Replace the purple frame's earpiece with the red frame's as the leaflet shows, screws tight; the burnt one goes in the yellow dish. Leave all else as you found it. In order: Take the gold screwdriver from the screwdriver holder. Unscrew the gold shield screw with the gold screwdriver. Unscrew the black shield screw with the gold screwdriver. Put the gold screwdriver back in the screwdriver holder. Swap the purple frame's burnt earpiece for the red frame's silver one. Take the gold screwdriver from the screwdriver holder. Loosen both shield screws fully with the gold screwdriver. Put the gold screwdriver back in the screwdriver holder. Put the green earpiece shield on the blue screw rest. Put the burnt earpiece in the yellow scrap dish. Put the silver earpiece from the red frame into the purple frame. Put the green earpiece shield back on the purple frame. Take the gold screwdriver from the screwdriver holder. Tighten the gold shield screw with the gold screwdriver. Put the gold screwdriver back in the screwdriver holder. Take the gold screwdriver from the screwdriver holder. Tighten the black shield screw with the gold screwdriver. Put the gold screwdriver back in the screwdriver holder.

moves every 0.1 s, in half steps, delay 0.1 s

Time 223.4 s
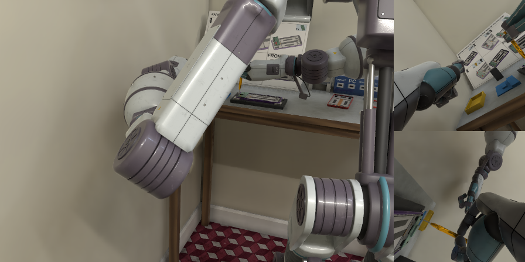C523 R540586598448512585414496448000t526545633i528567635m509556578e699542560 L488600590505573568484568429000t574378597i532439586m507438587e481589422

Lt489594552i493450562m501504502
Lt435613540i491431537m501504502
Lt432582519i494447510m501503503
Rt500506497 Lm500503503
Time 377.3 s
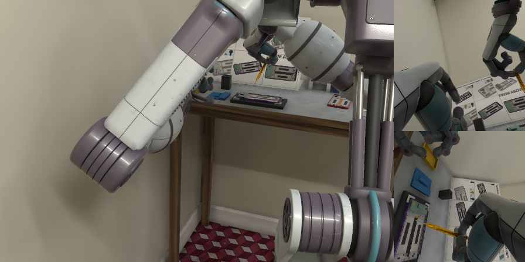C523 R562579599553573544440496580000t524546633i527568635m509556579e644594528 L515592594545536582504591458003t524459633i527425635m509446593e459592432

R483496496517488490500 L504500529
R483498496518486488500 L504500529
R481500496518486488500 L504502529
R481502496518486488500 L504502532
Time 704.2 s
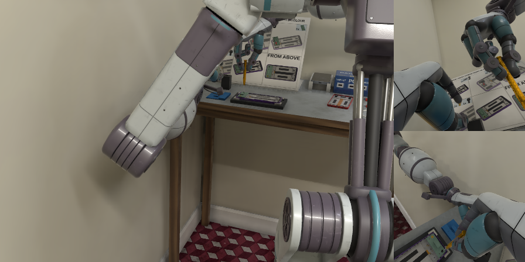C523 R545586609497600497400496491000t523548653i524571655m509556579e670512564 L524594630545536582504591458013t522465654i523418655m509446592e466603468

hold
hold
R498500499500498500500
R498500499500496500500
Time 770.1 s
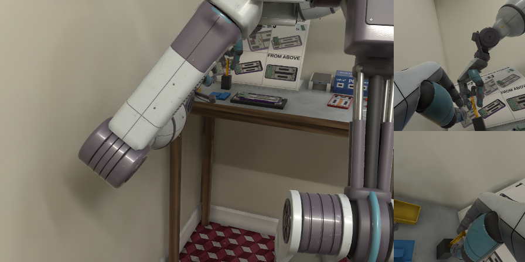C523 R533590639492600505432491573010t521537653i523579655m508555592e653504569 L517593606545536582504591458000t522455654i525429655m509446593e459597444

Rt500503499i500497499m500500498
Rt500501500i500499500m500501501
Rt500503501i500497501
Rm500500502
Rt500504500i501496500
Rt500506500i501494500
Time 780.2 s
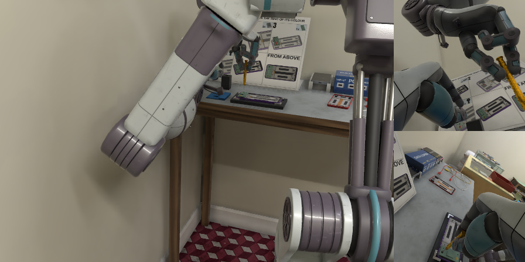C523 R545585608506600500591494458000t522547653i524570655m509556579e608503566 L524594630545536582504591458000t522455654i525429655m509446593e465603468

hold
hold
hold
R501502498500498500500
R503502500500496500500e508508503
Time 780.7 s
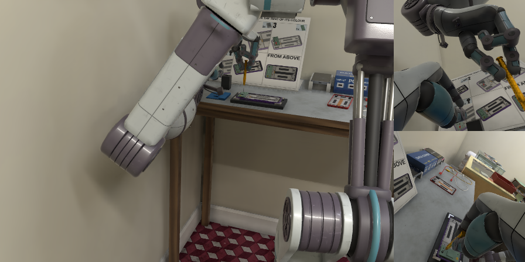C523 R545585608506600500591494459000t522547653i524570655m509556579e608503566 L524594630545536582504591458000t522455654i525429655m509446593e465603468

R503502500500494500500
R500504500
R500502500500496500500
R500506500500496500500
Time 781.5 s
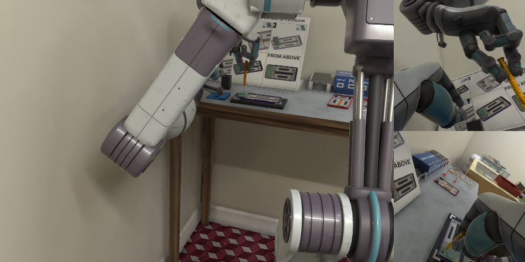C523 R545585607506600500593494465000t522547653i524570655m509556579e609504566 L524594630545536582504591458000t522455654i525429655m509446593e465603468

R500504500500494500500
R500504500500488500500
R500504500500482500500e509504501
R500504500500476500500e513508502
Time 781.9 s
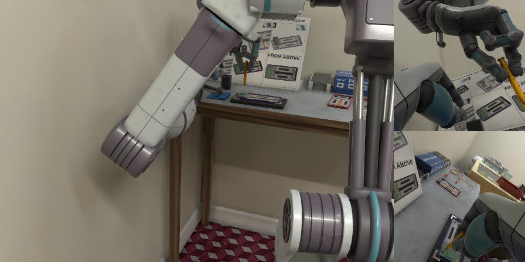C523 R545585608507600500595494469000t522547653i524570655m509556579e610504567 L524594630545536582504591458000t522455654i525429655m509446593e465603468

R500504500500470500500e518508503
R501504498500466500500e521508505
R500504497500464500500e524510504
R498504499500464500500e524514504
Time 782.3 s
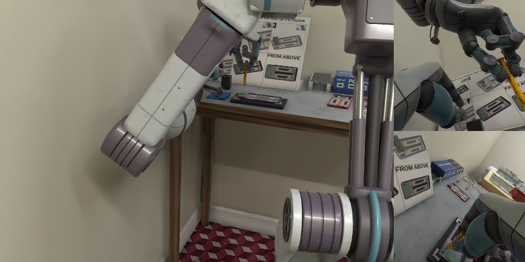C523 R545585608506600502599494489000t522547653i524570655m509556579e613505567 L524594630545536582504591458000t522455654i525429655m509446593e465603468

R500506500500466500500e527514504
R502506501500466500500e529516503
R500504500500466500500e529516503
R500506500500466500500e532518503
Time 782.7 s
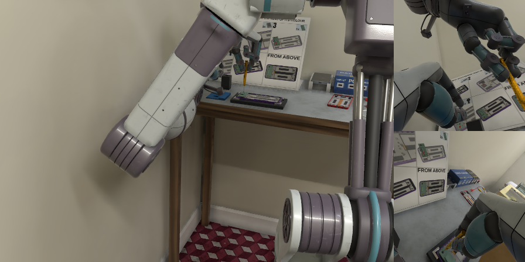C523 R545585608506600503598494518000t523547653i524570655m509556579e620509568 L524593630545536582504591458000t522455654i525429655m509446593e465603468

R501506498500464500500t502519493e534518504
R501506498500464500500
R502506501499466502500e535510502
R500504500499466502500e536520501
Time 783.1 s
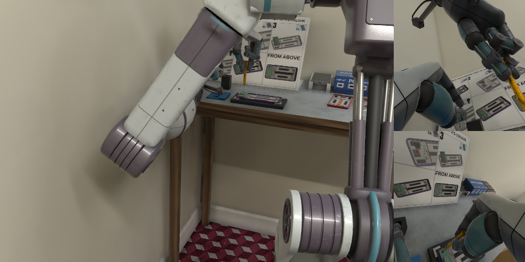C523 R546585608505600505590494543000t522547653i524570655m509556579e627511569 L524593630545536582504591458000t522455654i525429655m509446593e465603468

R503506500502466501500
R500506500502464501500e536510501
R500504500500464500500e540522499
R501504498499466502500
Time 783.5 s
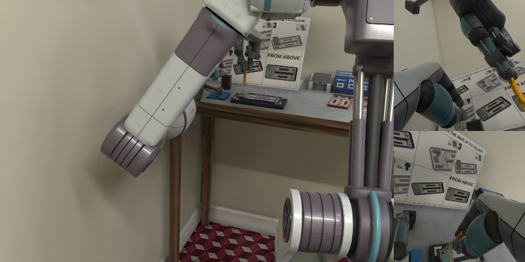C523 R546585608503600506578494562000t522547653i524570655m509556579e633512569 L524593630545536582504591458000t522455654i525429655m509446593e465603468

R503504500499466502500e542510500
R500506500500464500500
R500506500500464500500
R500504500499466502500 L499498502
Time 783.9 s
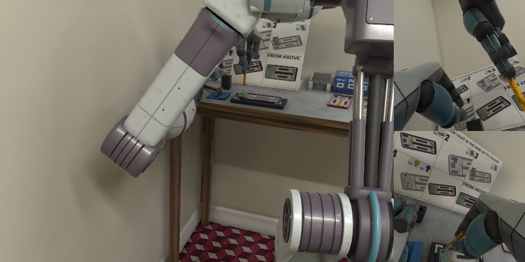C523 R546586608502600506560494580000t522547653i524570655m509556579e640514569 L524594630545536582504591458000t522455654i525429655m509446593e465603468

R502506501499466502500
R503506500499464502500
R504504501499464502500e544496497
R502504501499466502500
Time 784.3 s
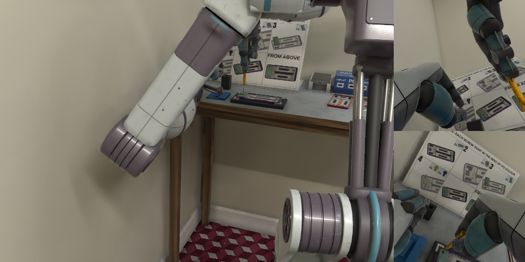C523 R546586608500600506538494592000t522547653i524570655m509556579e648510569 L524593630545536582504591458000t522455654i525429655m509446593e465603468

R502506501499466502500e543512494
R499506502500464503500
R502504501500464503500
R502504501500466500500
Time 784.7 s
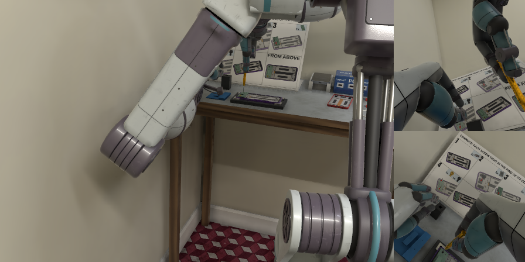C523 R546586608498600506513494599000t522547653i524570655m509556579e657510568 L524593630545536582504591458000t522455654i525429655m509446593e465603468

R502506501499466502500
R500504500499464502500
R502504501499464502500
R500504503499466502500
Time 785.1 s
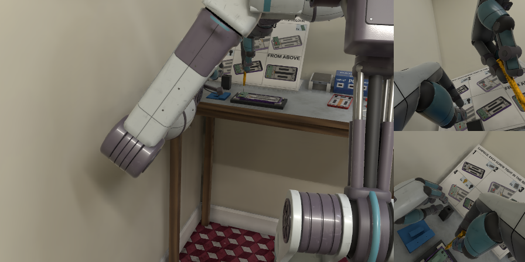C523 R546585608497600506487494599000t522547653i524570655m509556579e664508566 L524594630545536582504591458000t522455654i525429655m509446593e465603468

R500502503499466502500
R500502503499464502500
R502502501499464502500
R500500500499466502500
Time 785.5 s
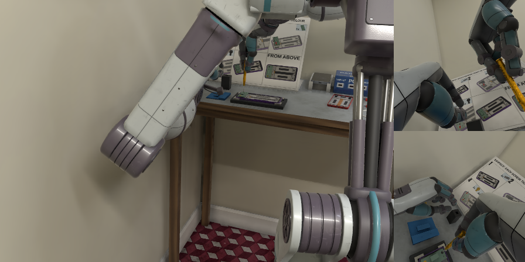C523 R546585609496600505463494593000t522547653i524570655m509556579e671506565 L524594630545536582504591458000t522455654i525429655m509446593e465603468

R500500500499466502500
R499500502499466502500
R502498501499466502500
R502496501499466502500
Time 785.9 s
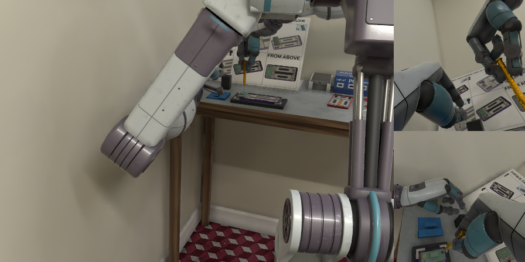C523 R546585609495600503440494580000t522547653i524570655m509556579e675504564 L524594630545536582504591458000t522455654i525429655m509446593e465603468

R500496503499468502500
R499496502499472502500e498464499
R499496502499478502500
R500494503500484500500
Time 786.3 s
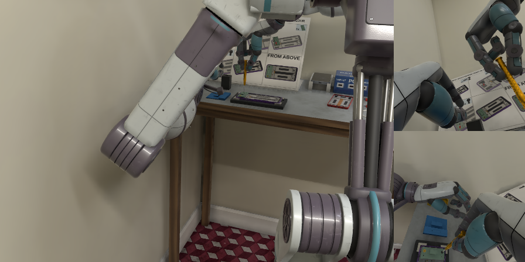C523 R546585609494600502423494564000t522547653i524570655m509556579e676498563 L524594630545536582504591458000t522455654i525429655m509446593e465603468

hold
hold
R500500500499498502500
hold
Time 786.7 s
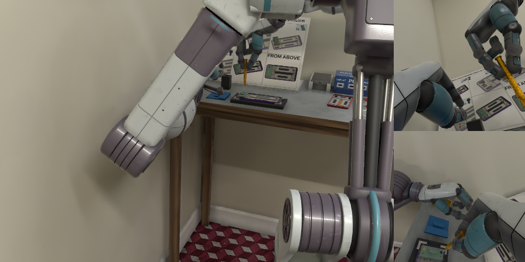C523 R546584609494600501419494558000t522547653i524570655m509556579e676496563 L524594630545536582504591458000t522455654i525429655m509446593e465603468

hold
R496500499
R493502500
R493502500
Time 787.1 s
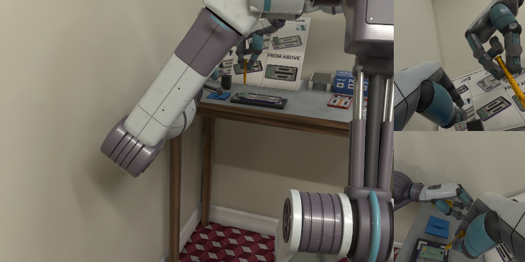C523 R546584609493600501419494558000t522547653i524570655m509556579e676496563 L524594630545536582504591458000t522455654i525429655m509446593e465603468

R496504502
R497504500
R499504502
R500504500
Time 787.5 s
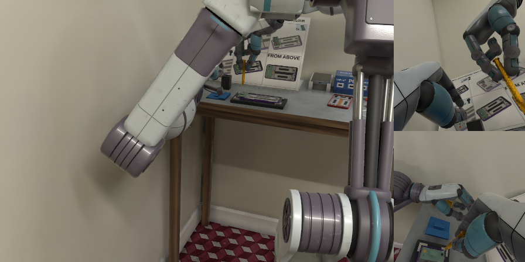C523 R545585609493600501419494558000t522547653i524570655m509556579e675497563 L524594630545536582504591458000t522455654i525429655m509446593e465603468

hold
hold
R500500500t502518493i504480492
hold
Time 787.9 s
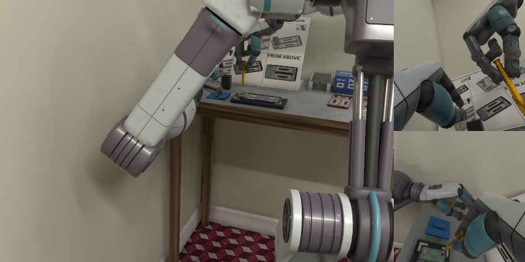C523 R545586609493600501419494558000t522547653i524570655m509556579e675497563 L524594630545536582504591458000t522455654i525429655m509446593e465603468

hold
hold
R503500500
hold
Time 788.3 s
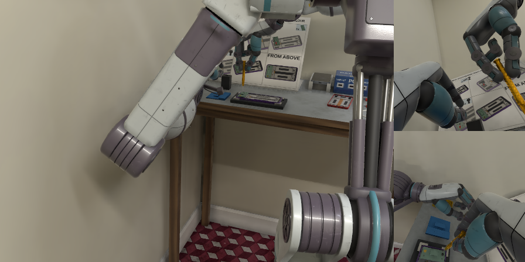C523 R545586609493600501419494558000t521546653i526569655m509556579e675497563 L524594630545536582504591458000t522455654i525429655m509446593e465603468

R503498500
R503498500
R503500500
R501500498
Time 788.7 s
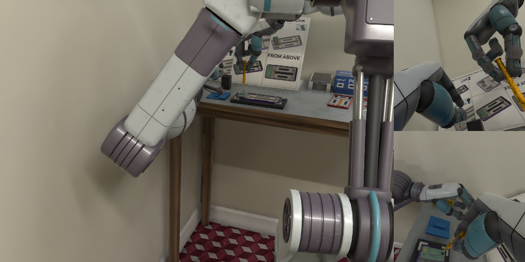C523 R545585609493600501419494558000t521546653i526569655m509556579e676497563 L524594630545536582504591458000t522455654i525429655m509446593e465603468

hold
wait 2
Rt504519494
R499500502
hold
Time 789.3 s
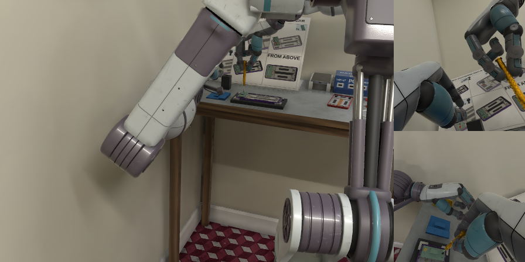C523 R545585609493600501419494558000t521546653i526569655m509556579e676497563 L524594630545536582504591458000t522455654i525429655m509446593e465603468

R498502503
R499502504
R502500504
Rt505519493
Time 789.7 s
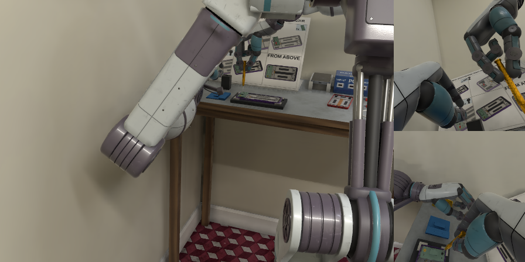C523 R545586610493600501419494558000t521546653i526569655m509556579e675497563 L524594630545536582504591458000t522455654i525429655m509446593e465603468

hold
hold
hold
R503500500
hold
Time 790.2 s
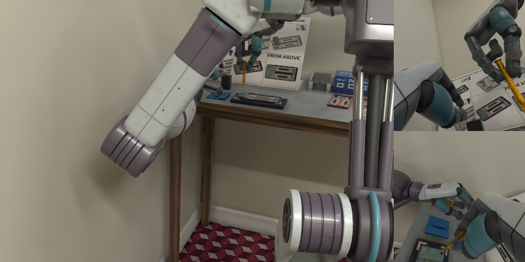C523 R545585610493600501419494558000t522546653i526569655m509556579e675497563 L524594630545536582504591458000t522455654i525429655m509446593e465603468

R503500500
Re497492500
hold
hold
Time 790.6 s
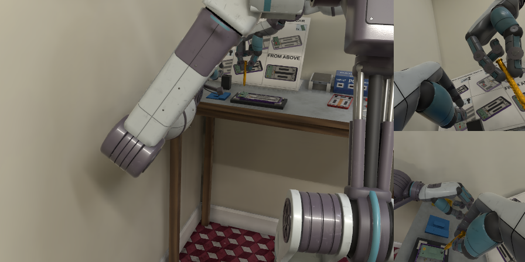C523 R546586610493600501419494558000t522546653i526569655m509556579e676497563 L524594630545536582504591458000t522455654i525429655m509446593e465603468

hold
R501500498500502500500
R501498498500504500500
R500498500500504500500
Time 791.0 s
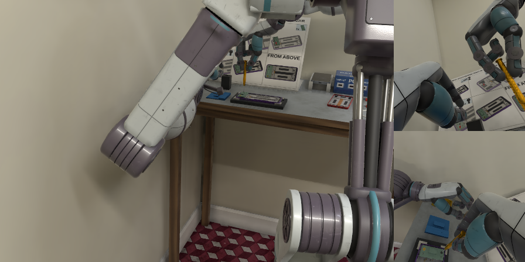C523 R546585610493600501419494558000t522546653i526569655m509556579e675496563 L524594630545536582504591458000t522455654i525429655m509446593e465603468

R499496502500504500500t506519493
R500498503500504500500
R502498501500504500500
hold
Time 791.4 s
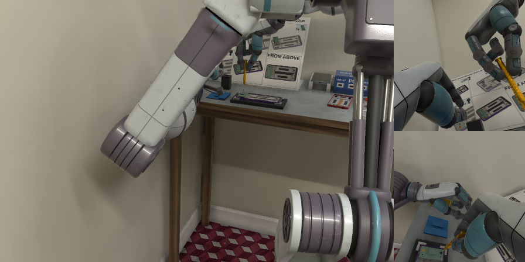C523 R546585610493600501421494561000t523546653i526569655m509556579e676496563 L524594630545536582504591458000t522455654i525429655m509446593e465603468

hold
hold
R500500497504502498500
R497500493507506497500
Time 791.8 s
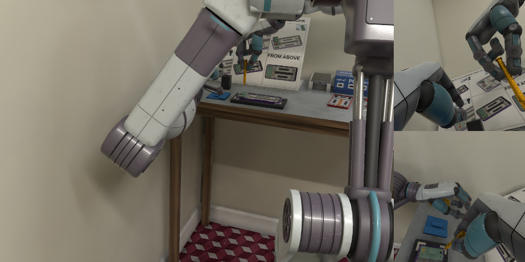C523 R546585610493600501421494562000t523546653i526569655m509556579e676496563 L524594630545536582504591458000t522455654i525429655m509446593e465603468

R497500493507506497500
R498500496507504497500
hold
R500502497
